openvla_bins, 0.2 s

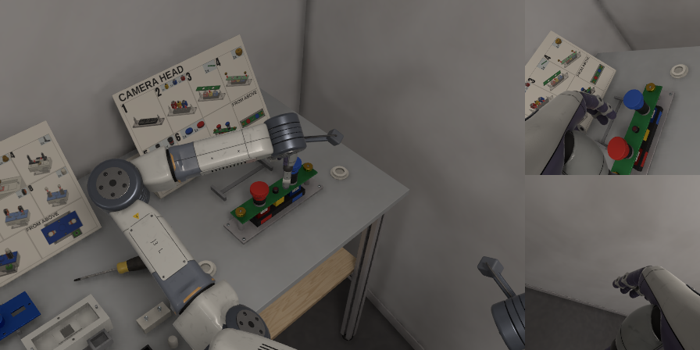R 435 291 868, 0 70 72, 95 -21 21, 96, tips 15 -12 123, 21 106 124, 4 106 125, -13 107 122, -28 104 102. L 50 -14 1236, -1 70 72, 6 72 -70, 75, tips 15 -2 124, 23 -92 125, 7 -92 125, -10 -40 66, -21 -39 60. Base. Camera 1097, 0 -70 -72

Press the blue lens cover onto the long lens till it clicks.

done
